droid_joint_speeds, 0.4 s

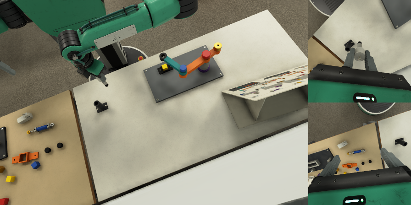R joints 114 65 -79 125 118 -109 67, 399 -292 320, 0 0 -100, 0 100 0, 110. L joints 109 32 -91 114 108 -91 40, 479 83 239, 0 0 -100, 66 76 0, 27. Torso joints 560. Camera 899 310 891, -36 -5 -93, 23 96 -14

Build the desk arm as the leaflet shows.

[-0.01, 0.00, 0.00, 0.00, -0.01, 0.00, 0.00, 0.00, 0.04, 0.41, -0.01, 0.27, 0.02, -0.05, -0.14, 1.00, 0.003]
